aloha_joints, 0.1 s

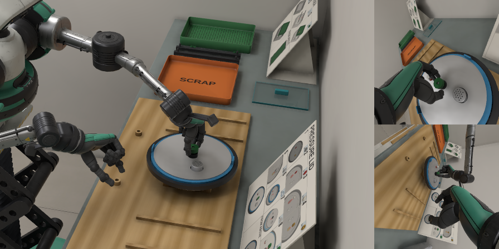R joints 100 98 -84 127 105 -46 -66, 460 -300 217, 63 -13 -76, 20 98 0, 24, tips 15 20 124, 15 74 126, 6 43 74, -10 40 66, -21 40 59. L joints 96 -12 -92 35 59 -107 118, 604 2 116, -1 0 -100, -27 -96 0, 34, tips 15 -22 124, 24 -71 125, 7 -72 125, -10 -41 66, -21 -39 60. Torso joints 256. Base. Camera 781 -1453 1149, -11 83 -55, 98 17 6
[1.671, -0.218, -1.607, 0.618, 1.033, -1.876, 2.051, 0.36, 0.015, -0.022, 0.124, 0.024, -0.071, 0.125, 0.007, -0.072, 0.125, -0.010, -0.041, 0.066, -0.021, -0.039, 0.060, 1.748, 1.713, -1.465, 2.224, 1.825, -0.804, -1.144, 0.25, 0.015, 0.020, 0.124, 0.015, 0.074, 0.126, 0.006, 0.043, 0.074, -0.010, 0.040, 0.066, -0.021, 0.040, 0.059, 0.256, 0.000, 0.000, 0.000]

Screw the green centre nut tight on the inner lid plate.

[1.671, -0.197, -1.611, 0.663, 1.029, -1.876, 2.048, 0.28, 0.015, -0.026, 0.124, 0.024, -0.068, 0.125, 0.007, -0.068, 0.125, -0.010, -0.041, 0.066, -0.021, -0.039, 0.060, 1.748, 1.713, -1.465, 2.224, 1.824, -0.804, -1.142, 0.25, 0.015, 0.019, 0.124, 0.015, 0.074, 0.126, 0.007, 0.044, 0.074, -0.010, 0.040, 0.065, -0.021, 0.039, 0.059, 0.256, 0.000, 0.000, 0.000]
